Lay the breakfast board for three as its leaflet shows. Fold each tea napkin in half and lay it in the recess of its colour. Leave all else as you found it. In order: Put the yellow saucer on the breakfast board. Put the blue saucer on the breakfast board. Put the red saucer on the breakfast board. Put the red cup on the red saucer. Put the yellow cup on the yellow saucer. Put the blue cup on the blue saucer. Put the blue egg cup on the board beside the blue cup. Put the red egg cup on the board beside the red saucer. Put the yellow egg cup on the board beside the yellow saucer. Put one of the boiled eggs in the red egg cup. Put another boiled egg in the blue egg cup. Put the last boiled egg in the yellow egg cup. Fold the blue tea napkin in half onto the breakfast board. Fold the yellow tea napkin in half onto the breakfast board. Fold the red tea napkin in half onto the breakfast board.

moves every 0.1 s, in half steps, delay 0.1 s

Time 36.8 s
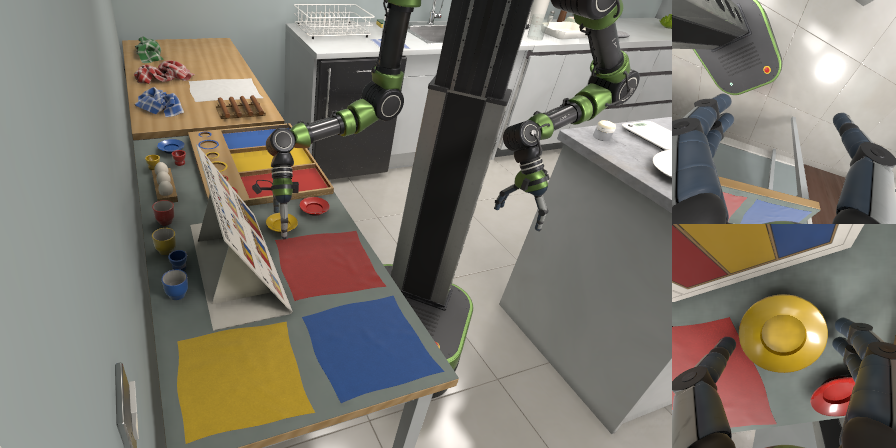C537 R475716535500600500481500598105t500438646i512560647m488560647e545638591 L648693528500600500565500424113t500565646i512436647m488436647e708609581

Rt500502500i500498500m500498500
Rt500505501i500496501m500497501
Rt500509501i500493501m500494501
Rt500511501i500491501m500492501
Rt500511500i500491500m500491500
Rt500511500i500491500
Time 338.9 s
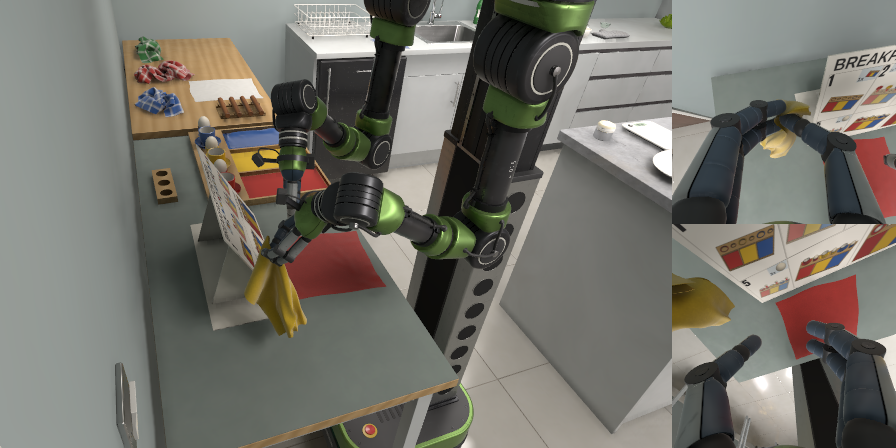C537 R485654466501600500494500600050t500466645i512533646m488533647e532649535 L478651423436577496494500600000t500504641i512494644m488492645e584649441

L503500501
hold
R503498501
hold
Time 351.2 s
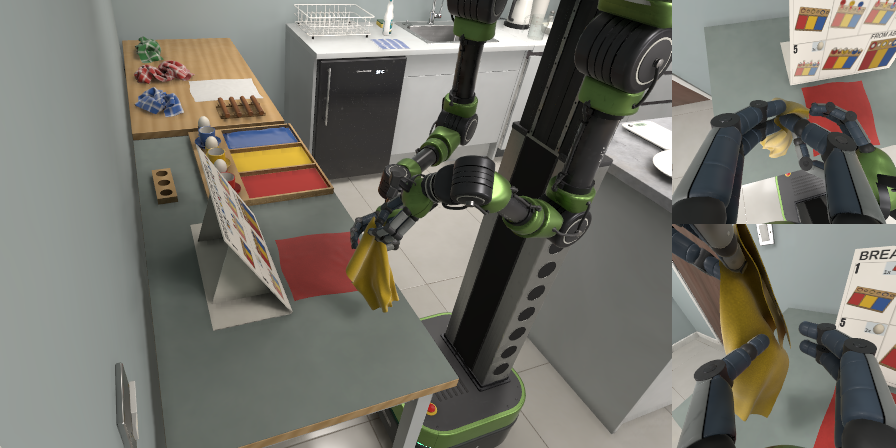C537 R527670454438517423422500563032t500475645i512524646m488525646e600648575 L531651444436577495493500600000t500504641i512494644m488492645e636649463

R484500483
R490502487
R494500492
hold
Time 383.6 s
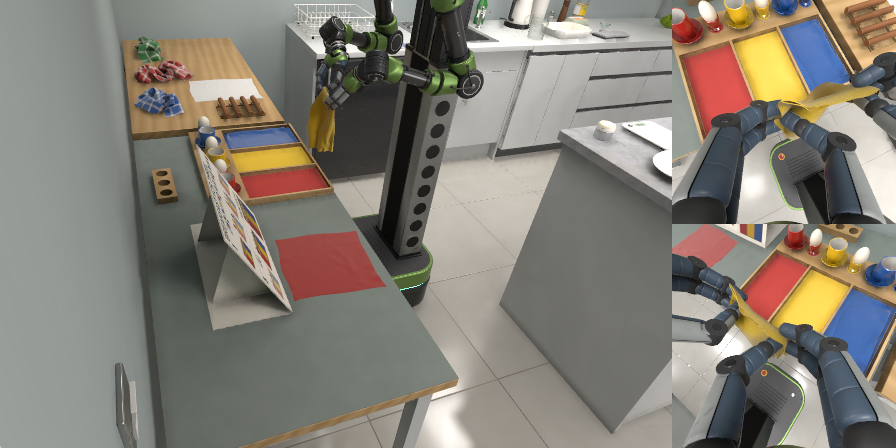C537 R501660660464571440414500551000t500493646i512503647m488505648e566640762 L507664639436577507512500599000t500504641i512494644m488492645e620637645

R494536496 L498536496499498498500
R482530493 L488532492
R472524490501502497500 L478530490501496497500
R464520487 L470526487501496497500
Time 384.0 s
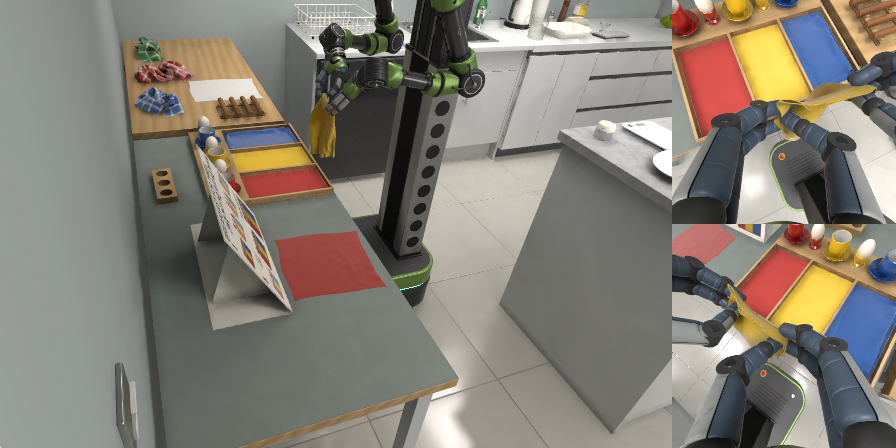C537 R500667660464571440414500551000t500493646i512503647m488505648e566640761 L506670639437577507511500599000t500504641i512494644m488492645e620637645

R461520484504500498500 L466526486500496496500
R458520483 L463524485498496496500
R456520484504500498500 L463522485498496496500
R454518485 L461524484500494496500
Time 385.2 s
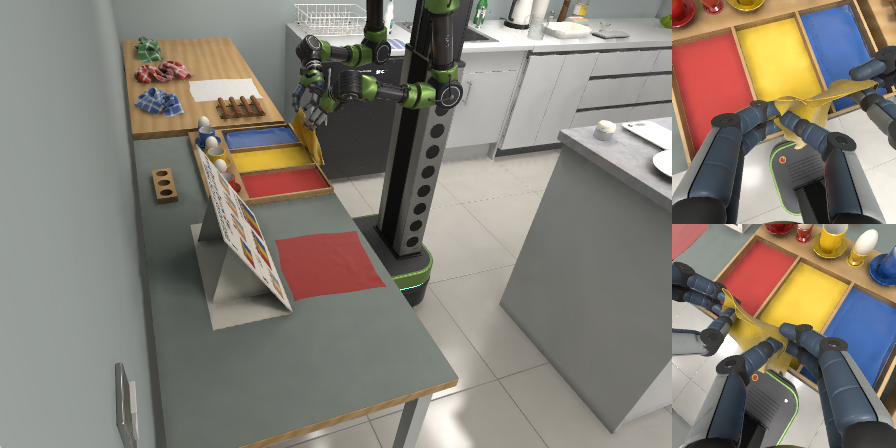C537 R479679652466576445415500552000t500493646i512503647m488505648e550648743 L488683632444583503503498600000t500504641i512494644m488492645e600646637

R450530480508502499500 L457530481503494492500
R451528482 L458530483502494490500
R452528484507502497500 L458530483502494490500
R453530483 L461528484502494490500
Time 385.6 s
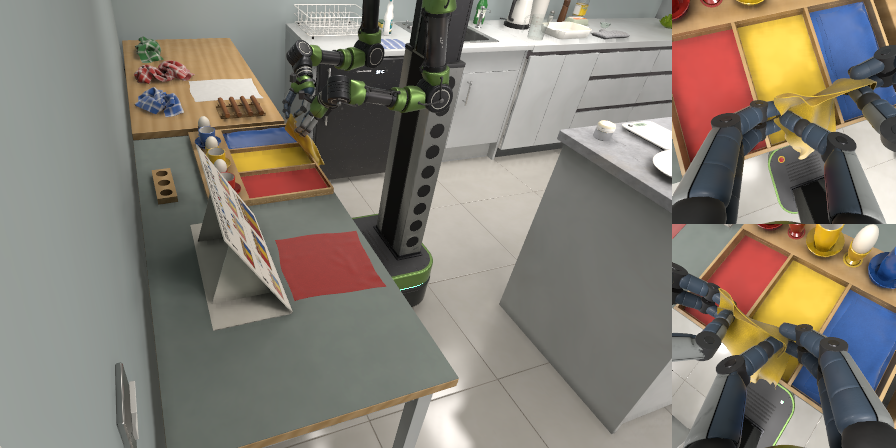C537 R471684648466578448415498553000t500493646i512503647m488505648e543649738 L481688629448585503501496600000t500504641i512494644m488492645e591648635

R453530483508502499500 L461528484502494490500
R453530483508502499500 L462526484504494489500
R453528483508502499500 L462526482504492489500
R457530481507502497500 L462526482506492489500
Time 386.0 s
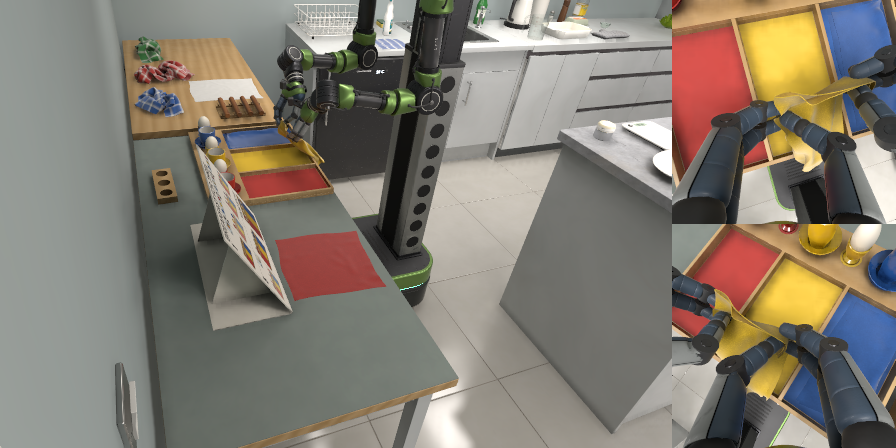C537 R463689645466581452416497554000t500493646i512503647m488505648e535649732 L474693626452588503497495600000t500504641i512494644m488492645e583649632

R458530483507502497500 L461528484504492489500
R458532483508502499500 L461528486506492489500
R456532484508504499500 L463530485506492489500
R458532483508504499500 L465530485506492489500
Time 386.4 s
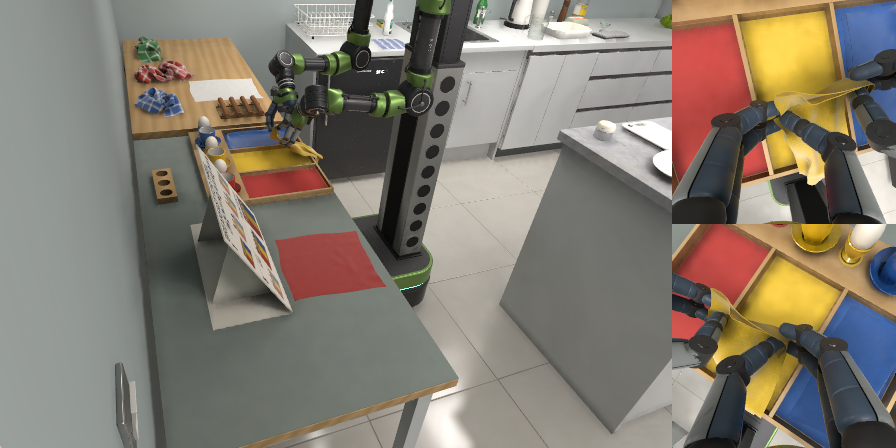C537 R456695643467583456416496554000t500493646i512503647m488505648e529649727 L468697624458590504492492599000t500504641i512494644m488492645e574649629

R461530484507504497500 L465528485506492489500
R463528485508502499500 L466524486504494489500
R466526486508502499500 L466522486504494489500m500515493
R466524486508502499500 L470520487504494489500
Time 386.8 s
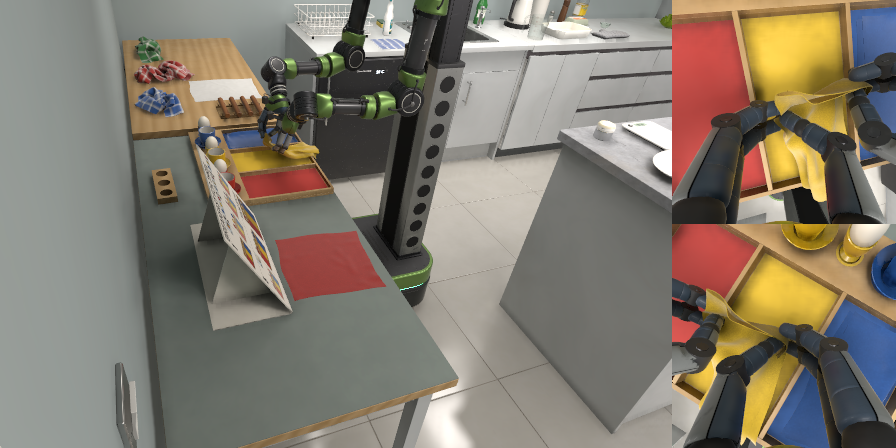C537 R450700640468586460417495555000t500493646i512503647m488505648e522648723 L462702622463593506488489599000t500504641i512494644m488493645e566649627

R468522486506502498500 L470520487506494489500t500485492
R468520487506502498500 L472518486507494491500
R469520489506504498500 L475516487507494491500
R469518489506504498500 L475516487505494491500
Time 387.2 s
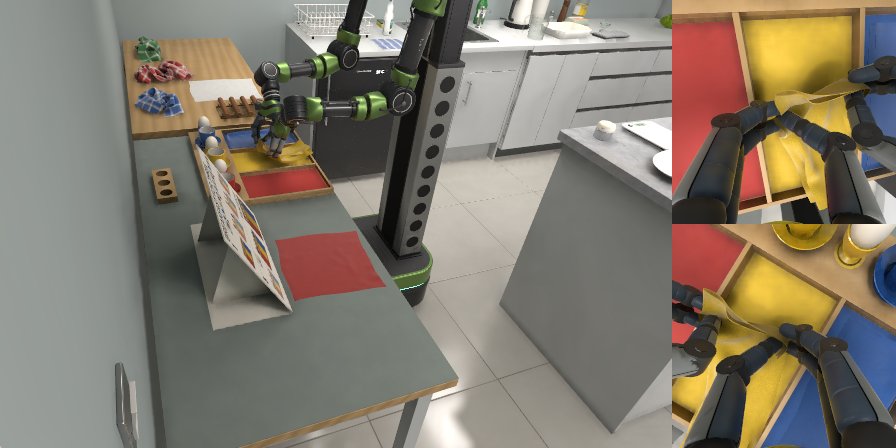C537 R445704638469588463417494556000t500493646i512503647m488505648e517646718 L457706620468595508484487598000t500504641i512494644m488493645e559648624

R472518490506502498500 L476514489505494491500
R472518490506502499500 L476514489505496491500
R475516491 L477512488506496493500
R477514492504502500500 L481510491
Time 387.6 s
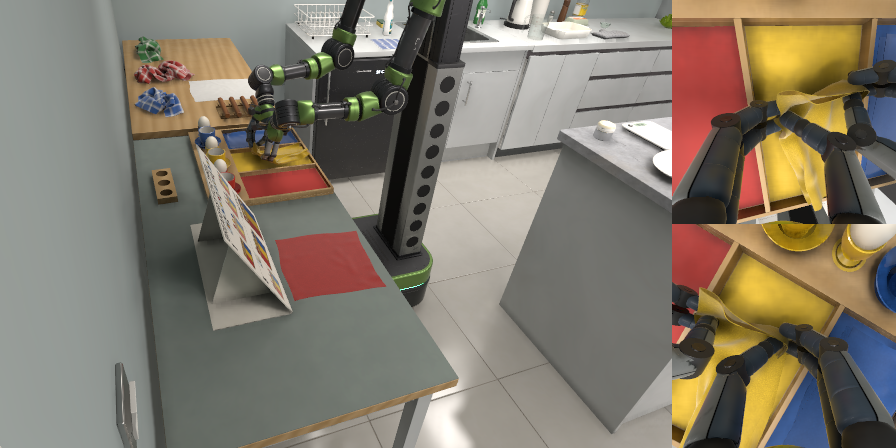C537 R440708636469589467418493557000t500493646i512503647m488505648e512644715 L453709618473596510481485597000t500504641i512494644m488493645e552646622

R484508494 L486506493503498497500
R490504498 L492502497501498497500
hold
hold
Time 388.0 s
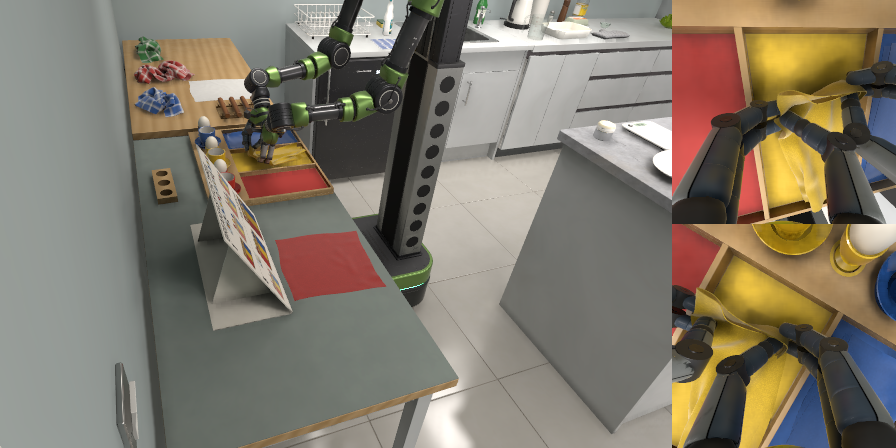C537 R438710635469590468418492557000t500493646i512503647m488505648e510643713 L451710617475596511480483596000t500504641i512494644m488493645e550645621

hold
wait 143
R498498501 L499500498
R496498500501500497500 L498500496502498499500
R490500498 L495502493503498497500
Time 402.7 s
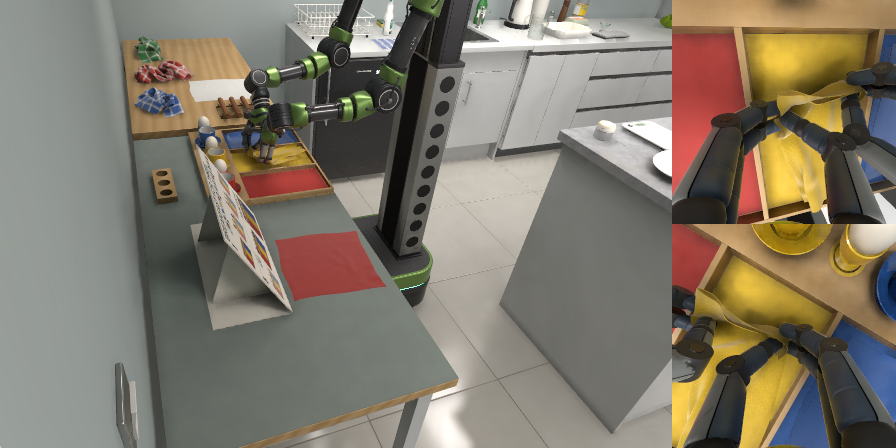C537 R438710635469590468418492557000t500493646i512503647m488505648e509643713 L450710617475596511479483596000t500504641i512494644m488493645e549645621

R487504495503500497500 L492504491
R484506494503500497500 L489506490504496494500
R482508493504500494500 L489508490504496494500
R480506493 L491508489504496494500
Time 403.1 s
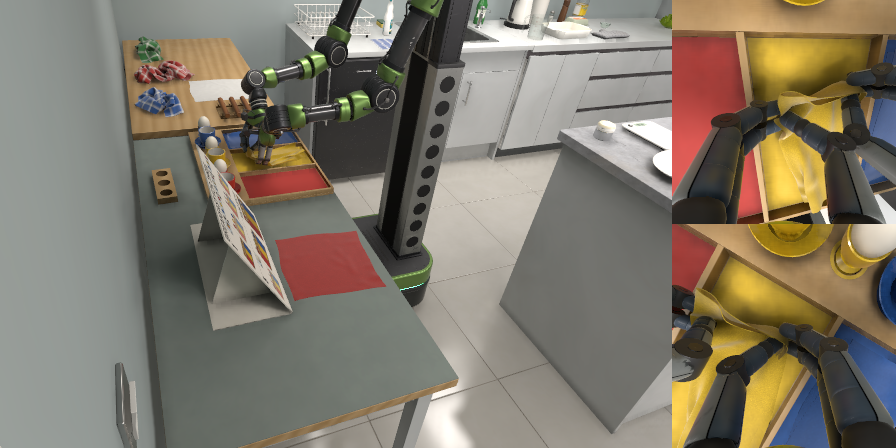C537 R436711634472591470418493557000t500493646i512503647m488505648e506641711 L449711616477596513477482596000t500504641i512494644m488493645e546644620

R481506495502500495500 L491508489504496494500
R482506495503500497500 L491506489504496494500
R483506496503500497500 L491506489504496494500m500515493
R485504496503500497500 L492504491
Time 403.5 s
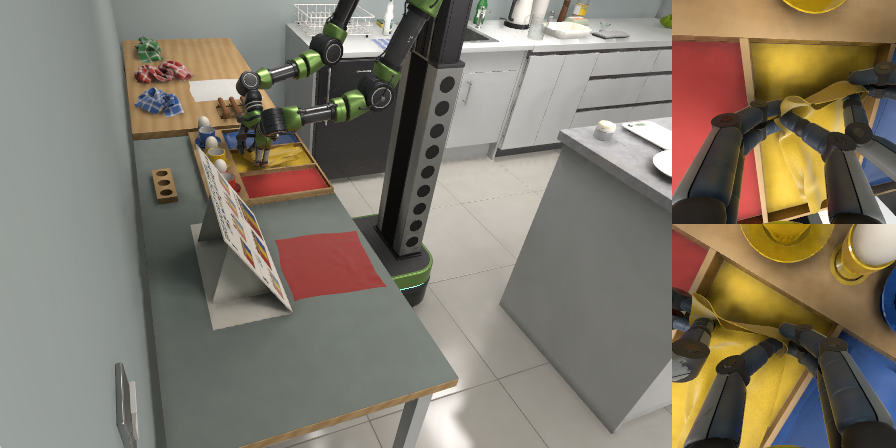C537 R433713632474592471417495556000t500493646i512503647m488505648e501639708 L447713615480597515475480595000t500504641i512494644m488493645e542642618

R488502498 L495504493503496497500
L498502496501498497500i500512494
hold
hold
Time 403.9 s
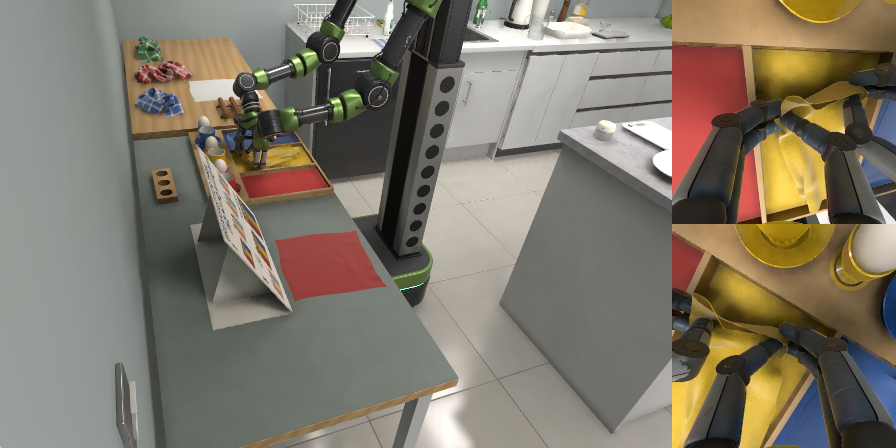C537 R432713632476593471417495556000t500493646i512503647m488505648e499637706 L446714614481597516474479594000t500504641i512494644m488493645e540641617

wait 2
Lm500516493
L503498497
R497496503
R495496504t500525485i500483490m500479488 L503496497t500486493i500511495m500514493
R493494505t500513492i500493495m500490493 L505494496t500494498i500504498m500506497
R492492508t500499498i500504499m500502497 L505492496t500507502i500494501m500495500
R492492508t500490500i500512500m500510499 L505492496t500511503i500491502m500492501
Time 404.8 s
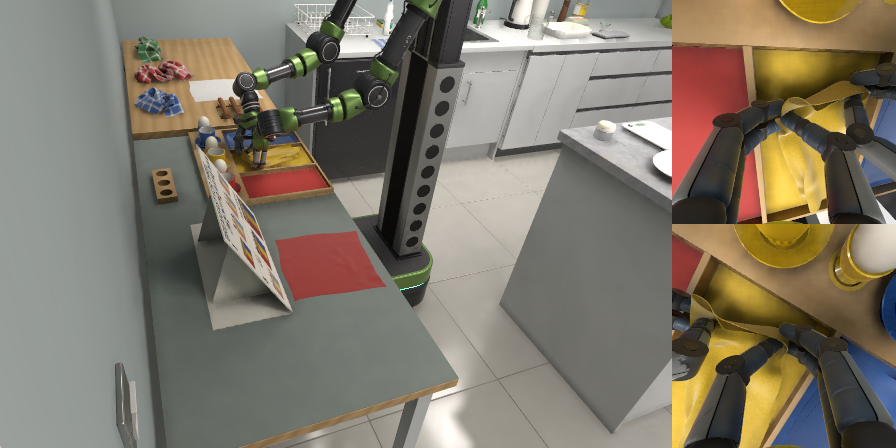C537 R431713632476593471417495556000t500493645i512504646m488506647e499637706 L446713614481597516474479594000t500506642i512494645m488493646e540641617

R492490508t500493501i500510501m500507500 L505490496t500514503i500487502m500488501
R493490505t500488501i500514501m500512501 L500488496t500510502i500491502m500491501
R492488506t500494500i500507500m500507500 L500486496t500507501i500493501m500493501
R492488506t500492500i500508500m500508500 L499486494i500496500m500494500
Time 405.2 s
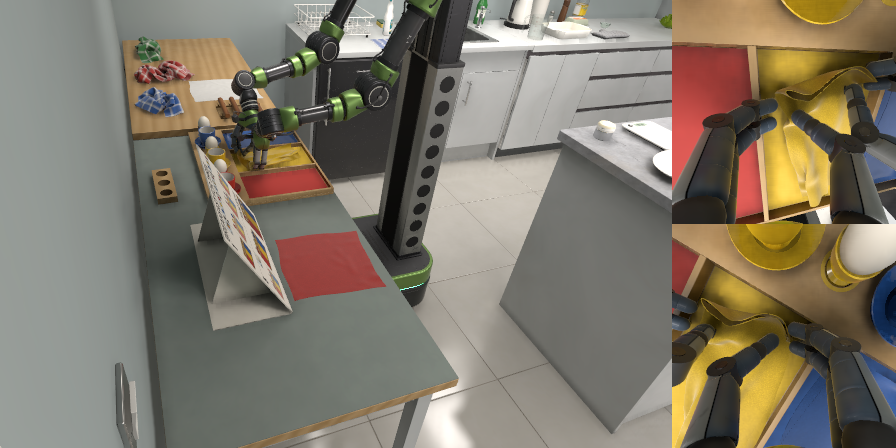C537 R430712633475593472417495556016t500483646i512516647m488516647e498637707 L446712613481597516474480594019t500519646i512482647m488483646e540641617

R491484508 L499484494t500505500i500494500m500492500
R491476510t500494500i500506500m500507500 L500480496m500494500
R493474509 L501480497m500497500
Rt500497500i500503500m500503500
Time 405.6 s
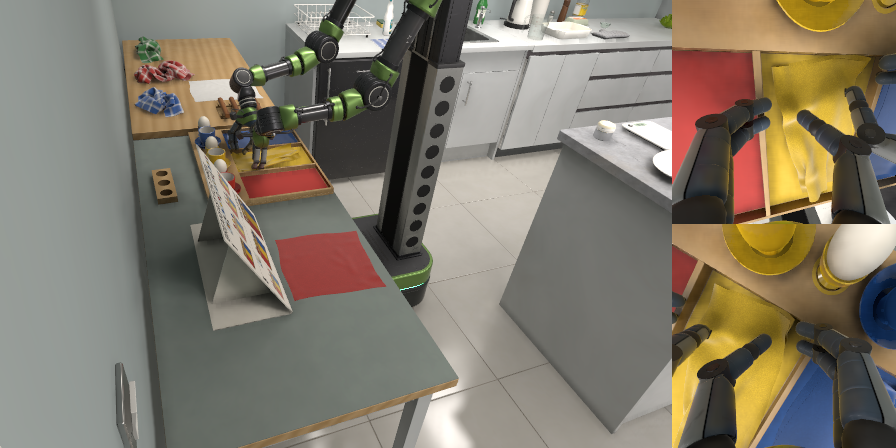C537 R428709634475593472418495556030t500476646i512523647m488523647e498637707 L446709612481597516473480594031t500524646i512477647m488476646e541641617

L502492499498498501500
hold
hold
L503498501500500500500
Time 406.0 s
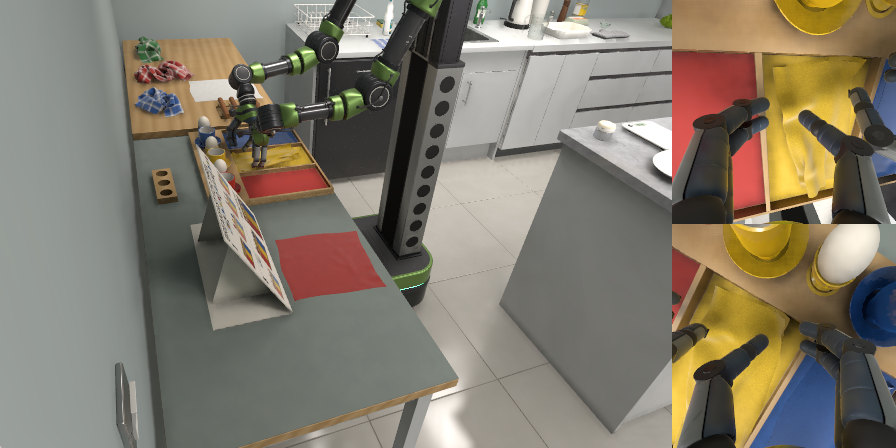C537 R428708635475593472418495556034t500474646i512525647m488525647e498637707 L446708612481597515473480594032t500525646i512476647m488476646e541642617

Rt500499500i500501500m500501500 Lt500501500i500499500m500499500
R503494503 L503492503
R503488503t500497500i500503500m500503500 L504486505502498499500t500504500i500496500m500496500
R505478507 L506472508t500504500
R505468511t500497500i500503500m500503500 L510460513504496498500i500497500m500497500
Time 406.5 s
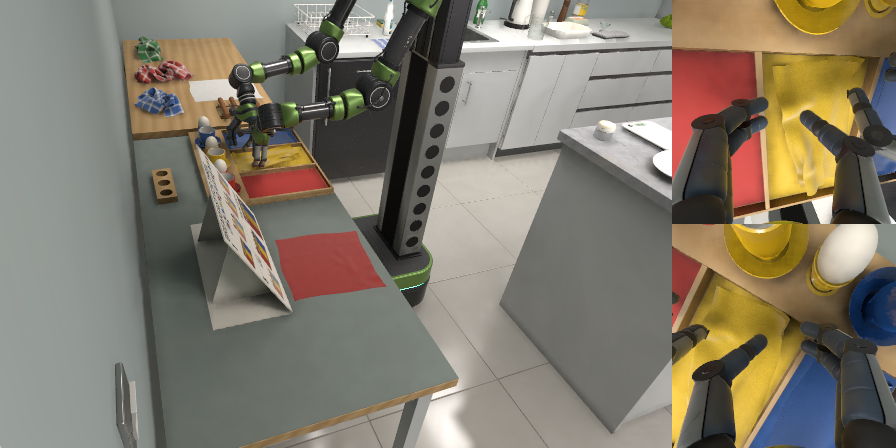C537 R428706635475593472417495556038t500472646i512527647m488527647e498637708 L446707612481597516472480594038t500528646i512473647m488473646e542642617

R508464518t500497500i500503500m500503500 L523456523507494497500t500504500i500495500m500496500
R510462524i500503500m500503500 L537462534509490496500i500496500
R517464534501500502500 L552476545511488495500t500505500i500495500m500495500
R523468543502500504500t500499500 L563486551513486494500
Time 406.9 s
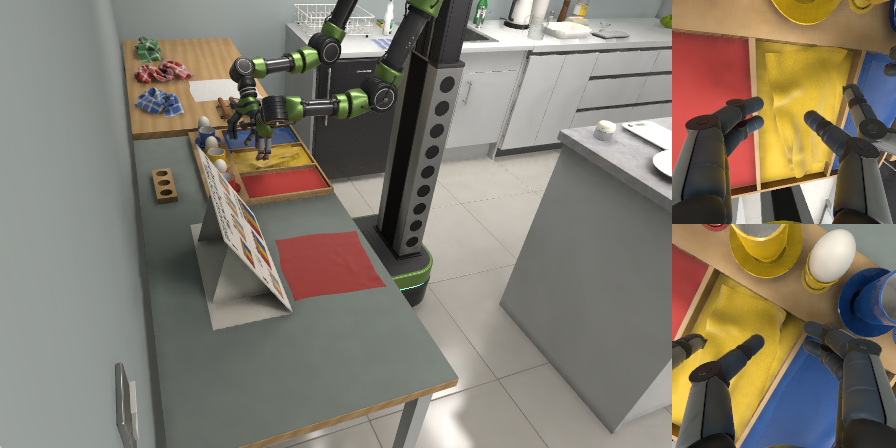C537 R429700638475593472417495556044t500469646i512530647m488530647e502640711 L451700617482597519467476592046t500532646i512469647m488469646e548644620

R526472550502502504500i500501500 L568492556513486494500t500504500i500496500m500496500
R527476554502502504500t500499500i500501500m500501500 L567494558513486494500t500503500m500496500
R527478554502502504500 L566496557513486494500t500504500i500496500m500496500
R527480554501502506500t500499500i500501500m500501500 L562498554513486494500m500496500
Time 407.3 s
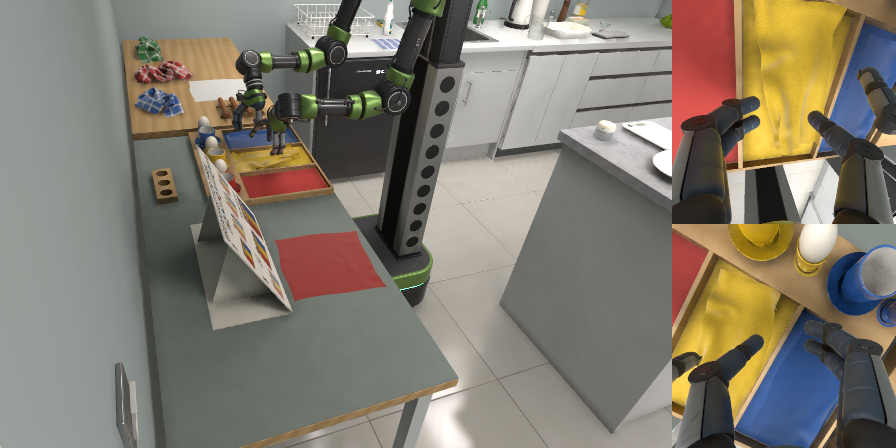C537 R433696647473592473418493557046t500468646i512531647m488531647e509643716 L462699626484596524459471587055t500536646i512465647m488465646e560648625

R527480554t500499500m500501500 L556504550511488495500i500497500
R528478555500502504500t500498500i500501500m500501500 L548512545507490497500
R527478554502502504500t500499500m500501500 L536520539506492499500t500501500
R527478554502502504500t500499500i500501500m500501500 L528524534504494500500
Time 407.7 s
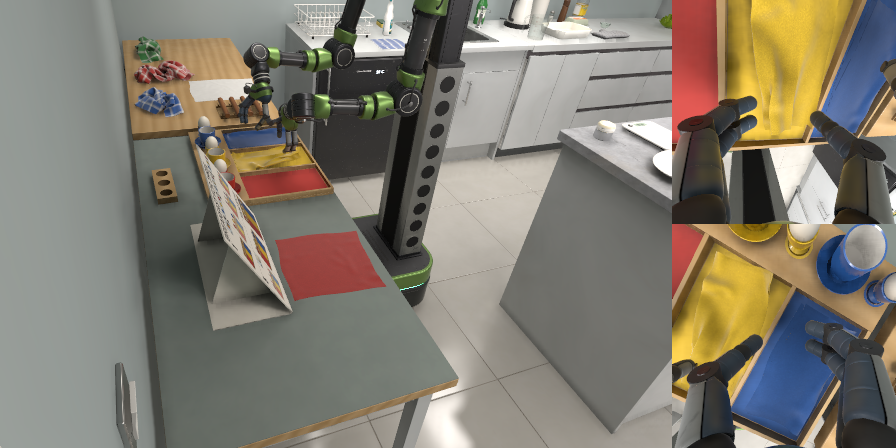C537 R438693655470591473419490558048t500467646i512532647m488532647e516646722 L470701634484595528453468582059t500538646i512462647m488462646e570649628

R525478552502502506500i500501500 L519524529503494501500
R521478550 L516522526
R517484540502502504500 L513520520
R514490529 L509514516503498501500
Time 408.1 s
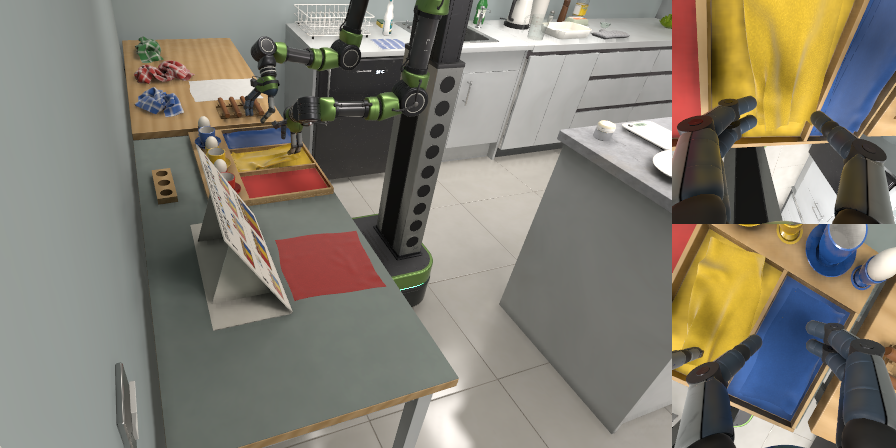C537 R441690663468591474420488558048t500467646i512532647m488532647e521648725 L472704638483594529451467581059t500539646i512462647m488462646e573649629

R509494516 L506508508
hold
L503502501500500500500
hold
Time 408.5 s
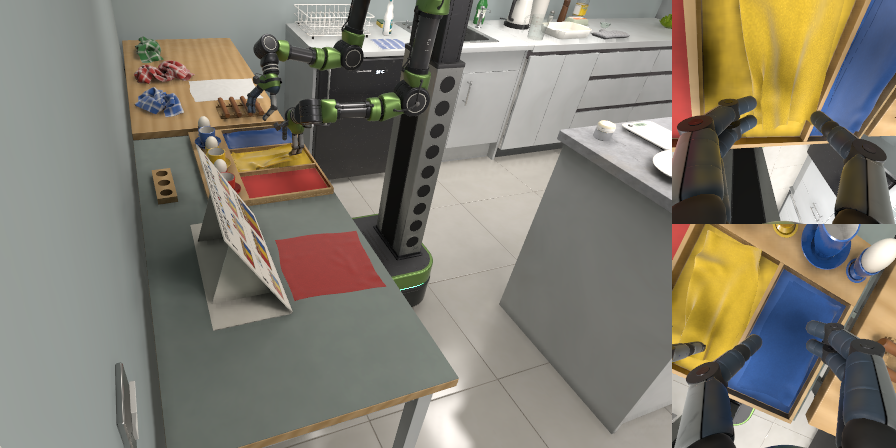C537 R442689666467591474420488559048t500467646i512532647m488532647e524648727 L473706639483594530451466580059t500539646i512462647m488462646e575649630

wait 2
L501500502
L501502502
L498506505
L497510508
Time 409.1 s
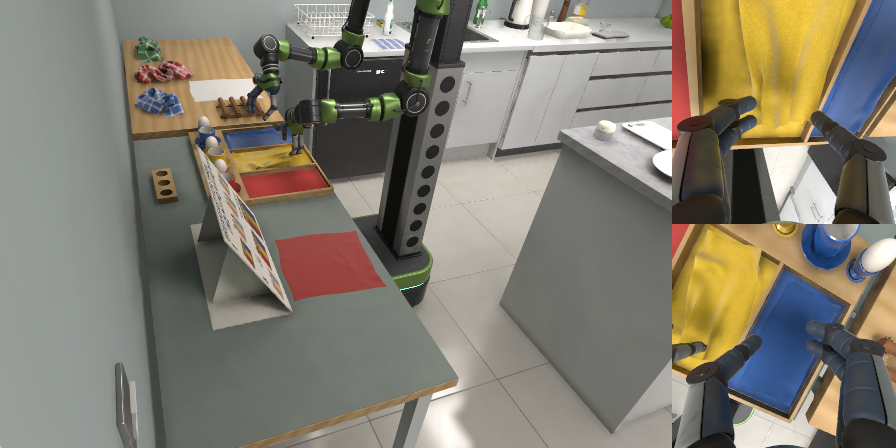C537 R442689666467591474420488559048t500467646i512532647m488532647e524648727 L473707639483594529451466580059t500539646i512462647m488462646e574649630

L495514509
L495516509
L497516508
L497512508
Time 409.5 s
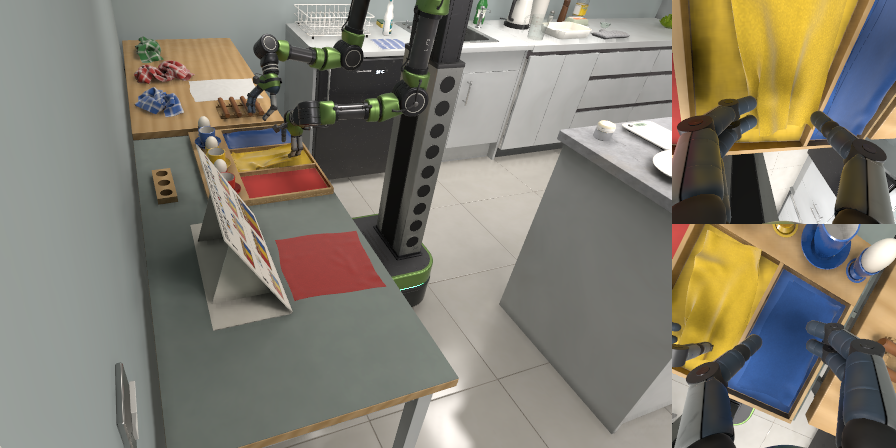C537 R442689666467591474420488559048t500467646i512532647m488532647e524648727 L472709641483594529451466580059t500539646i512462647m488462646e573649629

L498510510
L499510509
L499508507
L500506504
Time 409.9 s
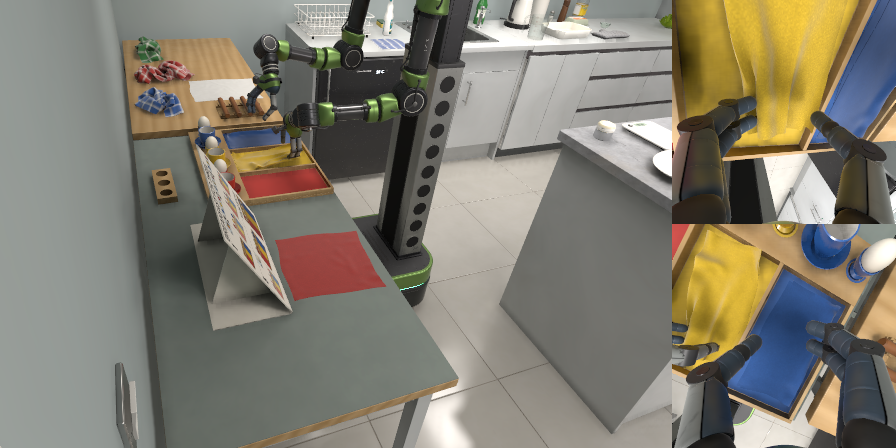C537 R442689666467591474420488559048t500467646i512532647m488532647e524648727 L471711642483594529451466580059t500539646i512462647m488462646e573649629

L499504503
L501504502
L503504501
hold
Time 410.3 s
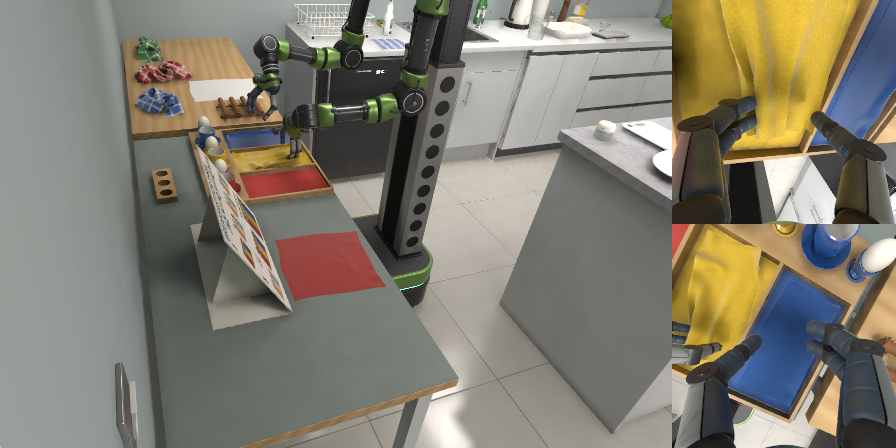C537 R442689666467591474420488559048t500467646i512532647m488532647e524648727 L471712642483594529451466580059t500539646i512462647m488462646e572649629

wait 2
L503500501
L501502502
hold
L501502502
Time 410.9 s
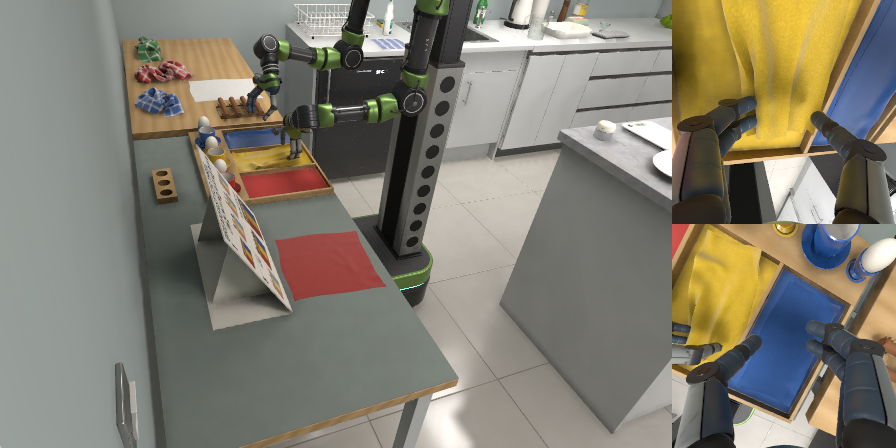C537 R442689666467591474420488559048t500467646i512532647m488532647e524648727 L471712642483594529451466580059t500539646i512462647m488462646e572649629

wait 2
L503502501
L502504499
L504504498
L506504498
L508504494i500499500
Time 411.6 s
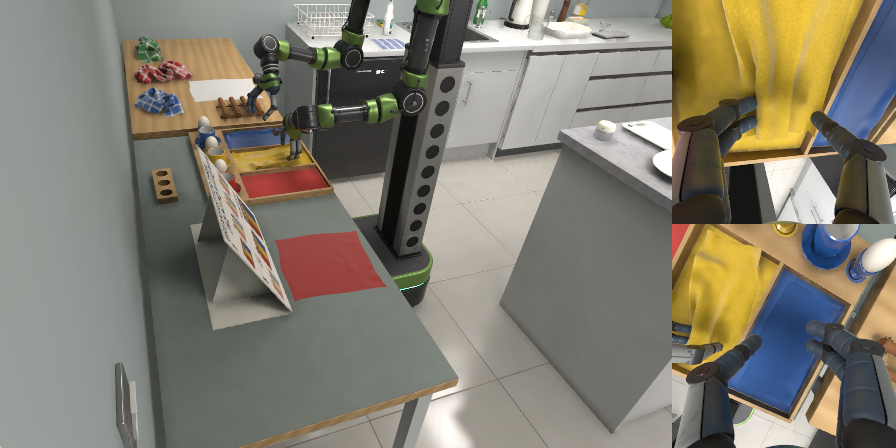C537 R442689666467591474420488559048t500467646i512532647m488532647e524648727 L471713642483594529451466580058t500539646i512463646m488463646e572649629

L511502491i500498500
L512502488
L512502488i500496500
L512502488m500497501
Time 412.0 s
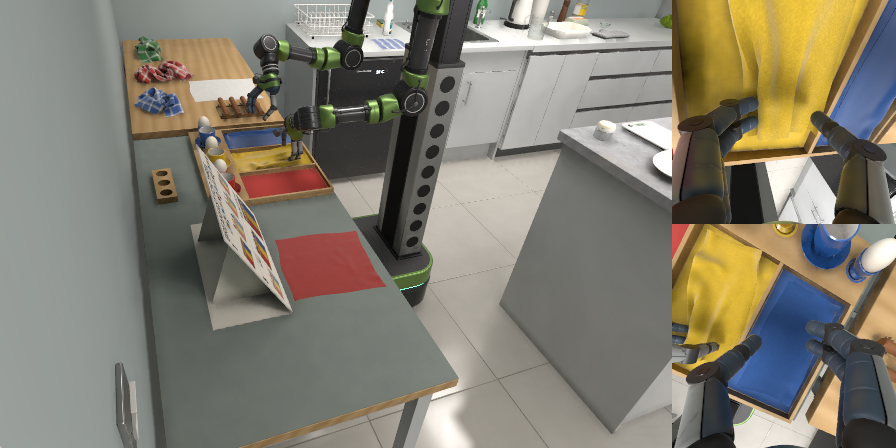C537 R442689666467591474420488559048t500467646i512532647m488532647e524648727 L472713641483594529451466580058t500539646i512464646m488464646e573649629

L512500488
Li500496501m500496501
Li500496501
L504502498
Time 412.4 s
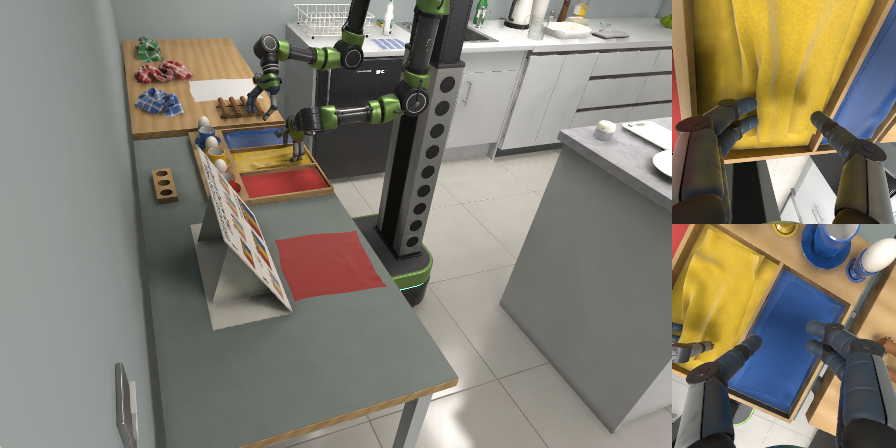C537 R442689666467591474420488559048t500467646i512532647m488532647e524648727 L474713639483594529451466580059t500539646i512462646m488463647e574649630

hold
Lm500496501
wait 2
L504504500497500499500m500496500
L506506498495502498500m500495500
L507506497491502495500
L509506496491504493500
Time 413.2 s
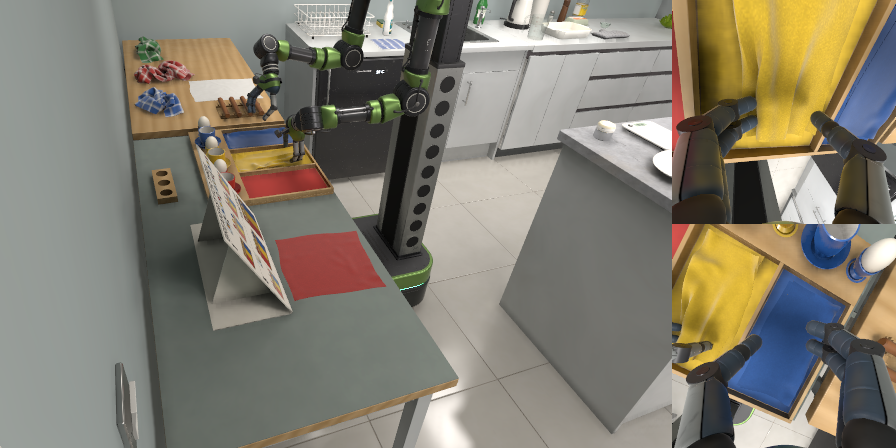C537 R442689666467591474420488559048t500467646i512532647m488532647e524648727 L474713639484595527451469581059t500539646i512462646m488463647e574649630

L509506496488504492500i500496501
L509508496488504492500
L509508496488504492500m500495500
L509506496489504494500
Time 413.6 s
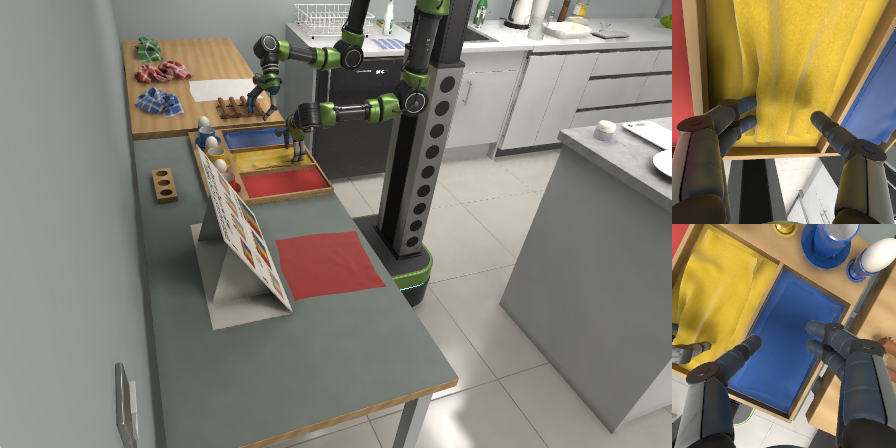C537 R442689666467591474420488559048t500467646i512532647m488532647e524648727 L475714638488597521452476584059t500539646i512463647m488462647e574649629

L511506495489504494500
L511506495491504493500
L511506495491506493500m500498501
L509506496491506495500i500496500
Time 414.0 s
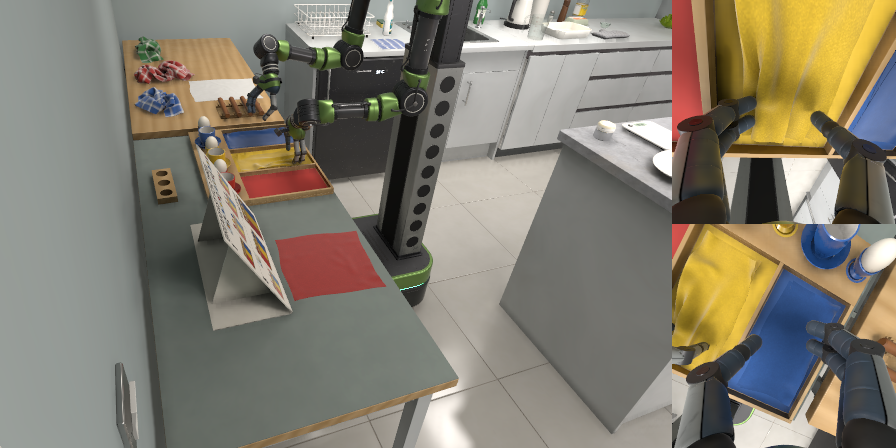C537 R442689666467591474420488559048t500467646i512532647m488532647e524648727 L477714637492599515453484587061t500539646i512462647m488460646e573649629

L509506496491506495500
L509506496492504497500m500499500
L508506499494504496500m500499500
L508506499i500498500
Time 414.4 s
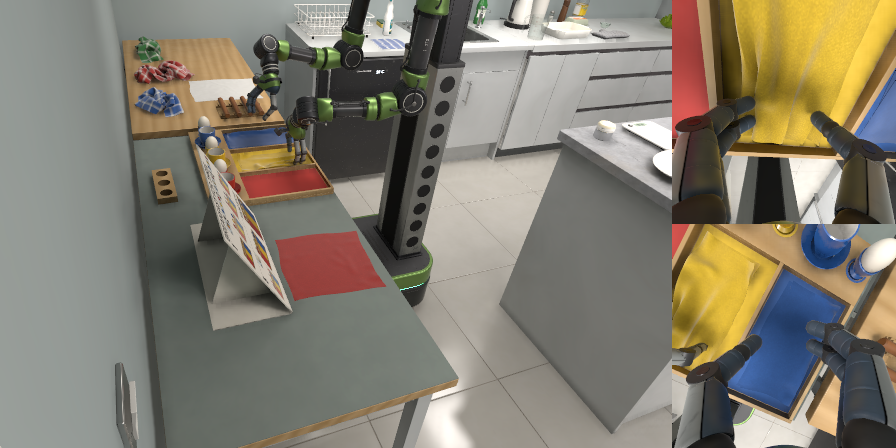C537 R442689666467591474420488559048t500467646i512532647m488532647e524648727 L477715636495599510455488589061t500539646i512461647m488461647e573649629

L506504499
Lm500499500
hold
Li500498501
Li500499501
Lm500500501
L504500500
L504496500499500498500
L506486499497502499500i500499500
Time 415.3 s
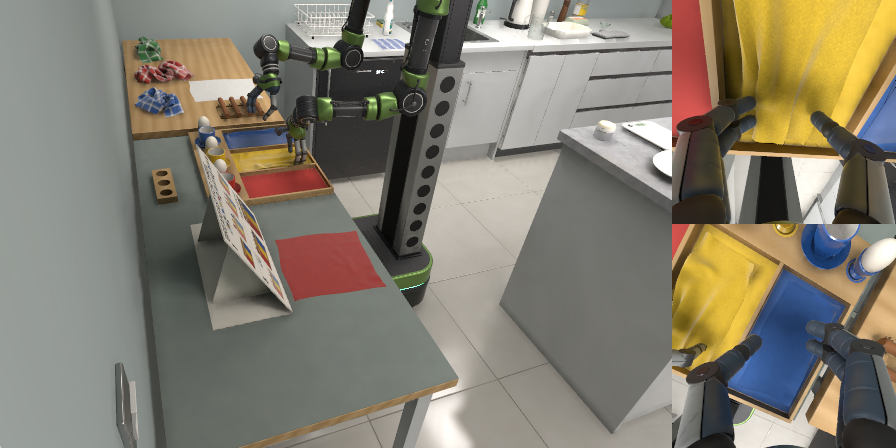C537 R442689666467591474420488559048t500467646i512532647m488532647e524648727 L478715636496600509456490589060t500539646i512461647m488462647e573649629

L506478499495502498500
R503498501 L506470499492504497500t500496499i500503499m500503499
L505468502491504495500t500497500
L504468505489506494500t500496500i500505500m500505500
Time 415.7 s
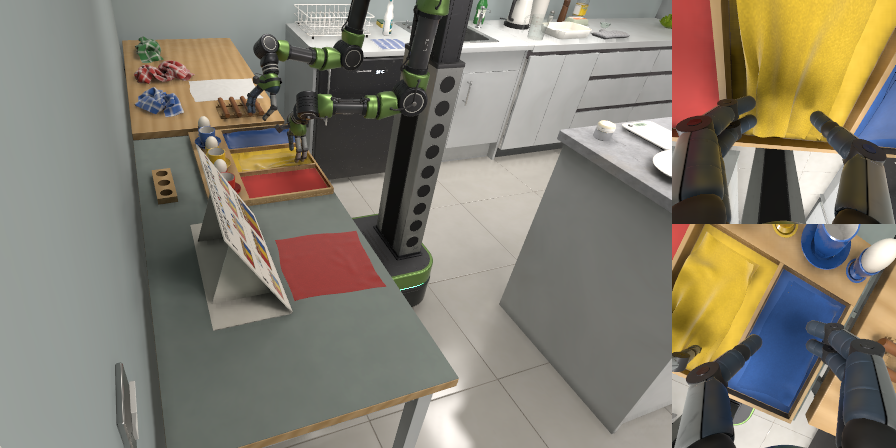C537 R442689666467591474420488559048t500467646i512532647m488532647e524648727 L479711636498600505457494590056t500536645i512463646m488463647e573649630

L501470508489506494500t500496500m500504500
L501482513489506496500t500489498i500509499m500509499
L499494518492504497500t500498500i500502500m500502500
L501508517495502498500t500503500m500499500
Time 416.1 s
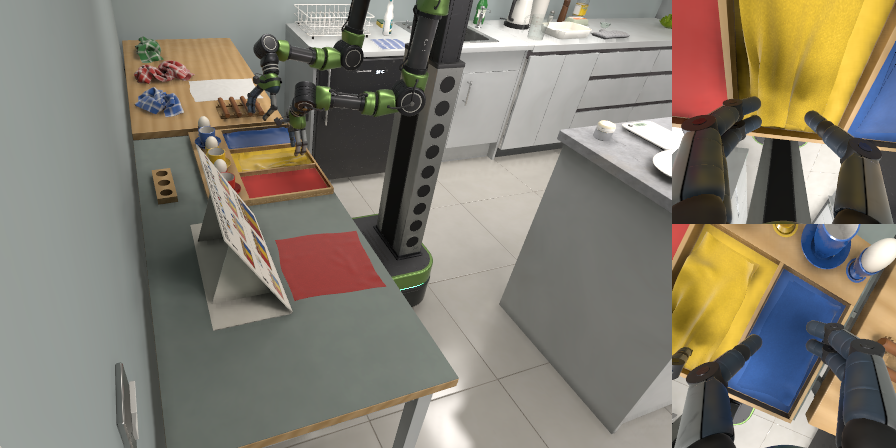C537 R442689666467591474420488559048t500467646i512532647m488532647e524648727 L479707638501600499460501592042t500529644i512469646m488470646e572649630

L499514513497500497500
L502516506
L502516499i500499500
L503516497
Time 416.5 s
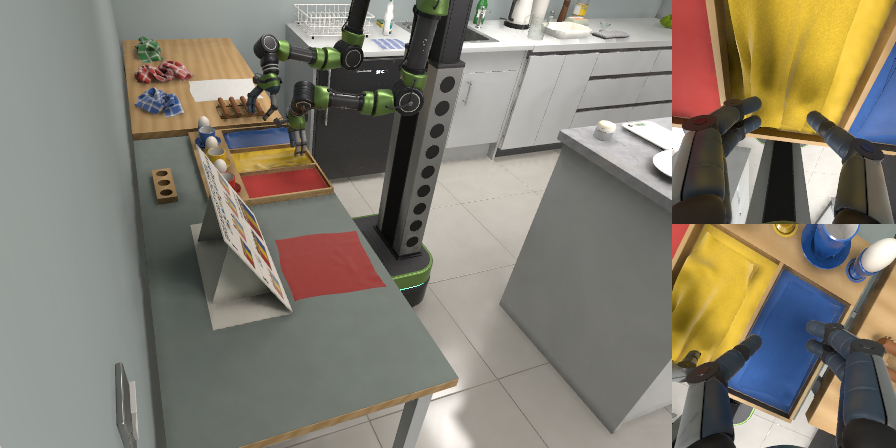C537 R442689666467591474420488559048t500467646i512532647m488532647e524648727 L479710639502600498460503592050t500534645i512467647m488467646e571649630

L502516495
L502514495
L504514494
L504512494
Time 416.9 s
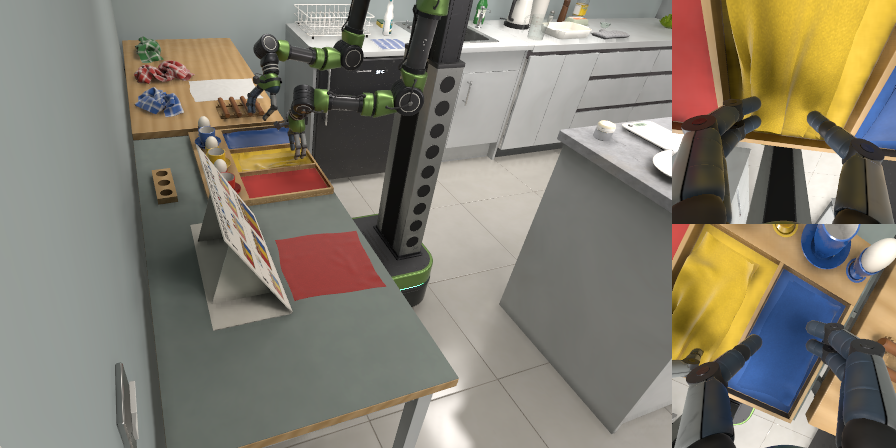C537 R442689666467591474420488559048t500467646i512532647m488532647e524648727 L479713638502600498460503592050t500535645i512467647m488467646e571649630

L504512494
L505512496
L505512496
L503512497
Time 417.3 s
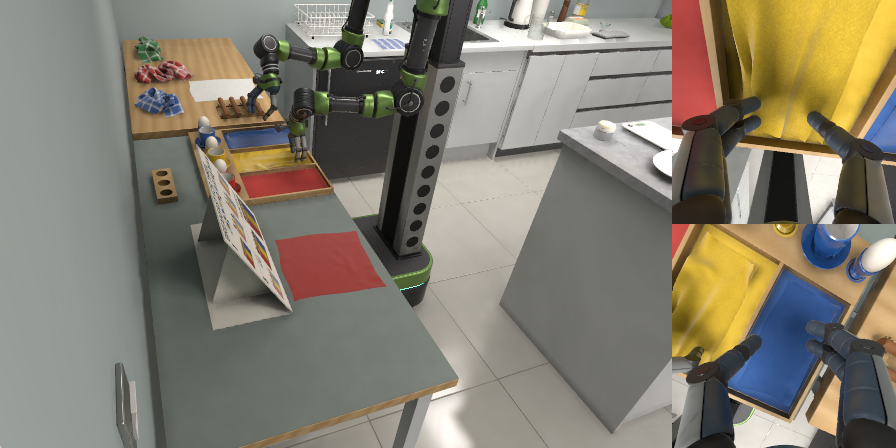C537 R442689666467591474420488559048t500467646i512532647m488532647e524648727 L479715637502600498460503592050t500535645i512467647m488467646e571649630

L503510497
L502508499
L502506499
L502508499t500500501
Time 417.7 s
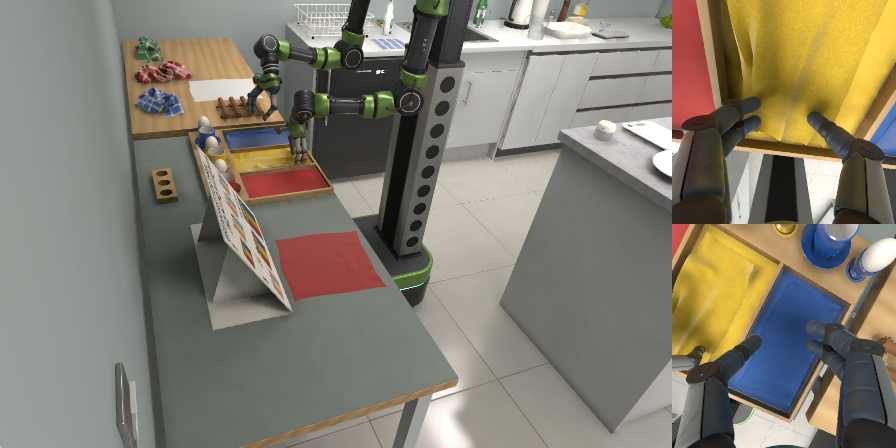C537 R442689666467591474420488559048t500467646i512532647m488532647e524648727 L480716637502600498460502592050t500535645i512467646m488467646e571649629

hold
Lt500500501
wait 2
L503508501t500502501i500498501m500498501
L501508502t500505501i500495501m500495501
L500508504i500495500m500494500
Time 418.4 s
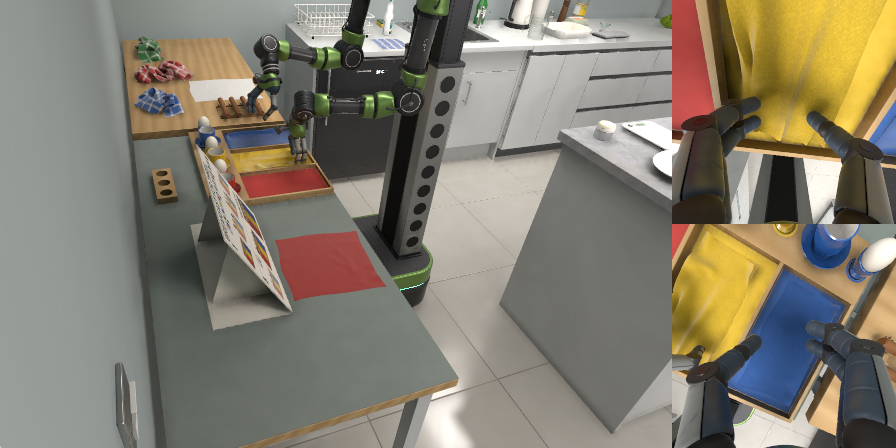C537 R442689666467591474420488559048t500467646i512532647m488532647e524648727 L479716637502600499460502592051t500534645i512466647m488466647e571649629

L500508504t500507501i500494500m500494500
L501508506t500509501i500493500m500493500
L501508508t500510500i500494500
L502508510t500513500i500493500m500493500
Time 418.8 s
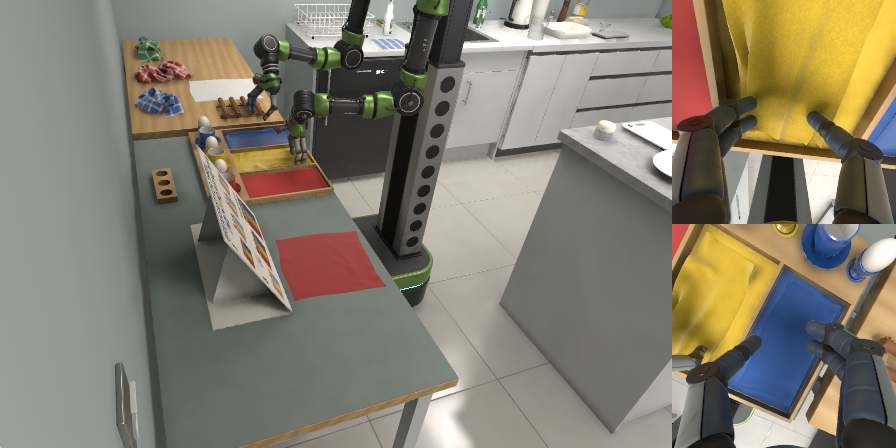C537 R442689665467591474420488559048t500467646i512532647m488532647e524648727 L479716637501600499460502592057t500535646i512461647m488461647e571649629

Lt500513500
L503506507t500514500i500497500m500492500
L503506507t500513500i500501500m500492500
Lm500496500
